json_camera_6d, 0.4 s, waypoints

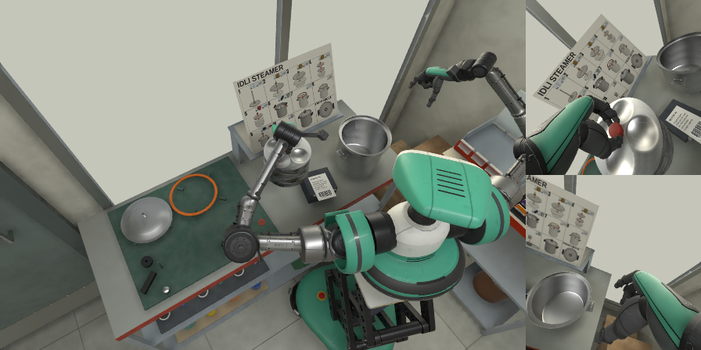R 568 -292 1214, -23 61 76, -42 -76 49, 60, tips 16 -4 125, 15 98 126, 6 43 74, -10 40 66, -22 39 60. L 85 -95 1142, 0 54 84, -2 84 -54, 21, tips 15 -30 124, 24 -64 125, 6 -66 126, -10 -43 56, -22 -42 51. Base. Camera 1252, 0 -54 -84
{"right": {"position": [0.568, -0.292, 1.214], "rotation": [-0.880, 0.204, -0.430, -0.417, -0.764, 0.492], "gripper": 0.060, "thumb": [0.016, -0.004, 0.125], "index": [0.015, 0.098, 0.126], "middle": [0.006, 0.043, 0.074], "ring": [-0.010, 0.040, 0.066], "little": [-0.022, 0.039, 0.060]}, "left": {"position": [0.085, -0.095, 1.142], "rotation": [1.000, 0.016, -0.007, -0.017, 0.841, -0.540], "gripper": 0.021, "thumb": [0.015, -0.030, 0.124], "index": [0.024, -0.064, 0.125], "middle": [0.006, -0.066, 0.126], "ring": [-0.010, -0.043, 0.056], "little": [-0.022, -0.042, 0.051]}, "base": [0.000, 0.000, 0.000]}

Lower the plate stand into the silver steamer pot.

{"right": {"position": [0.569, -0.291, 1.213], "rotation": [-0.879, 0.203, -0.431, -0.417, -0.765, 0.491], "gripper": 0.060, "thumb": [0.015, -0.004, 0.125], "index": [0.015, 0.098, 0.126], "middle": [0.006, 0.043, 0.074], "ring": [-0.010, 0.040, 0.066], "little": [-0.021, 0.039, 0.060]}, "left": {"position": [0.217, -0.178, 1.148], "rotation": [0.958, 0.240, -0.158, -0.287, 0.807, -0.516], "gripper": 0.006, "thumb": [0.017, -0.058, 0.112], "index": [0.022, -0.051, 0.120], "middle": [0.006, -0.051, 0.119], "ring": [-0.010, -0.042, 0.056], "little": [-0.021, -0.041, 0.051]}, "base": [0.000, 0.000, 0.000]}
